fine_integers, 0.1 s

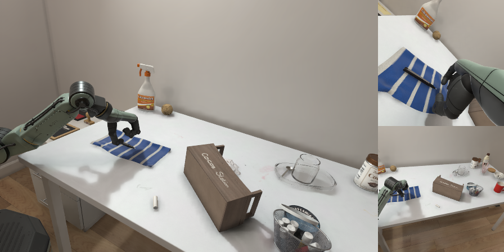R 668 -29 52, 21 -10 -97, 81 57 12, 16, tips 22 32 129, 23 81 131, 8 52 89, -13 48 79. Camera 619 -789 510, 33 83 -44, 94 -31 12
66787,-2942,5185,13558,25692,143,1555,2226,3210,12909,2330,8109,13055,832,5241,8950,-1338,4831,7932

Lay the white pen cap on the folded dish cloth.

67377,-7747,5657,15339,25179,70,1579,2259,3221,12841,2332,8116,13051,833,5242,8961,-1340,4829,7941
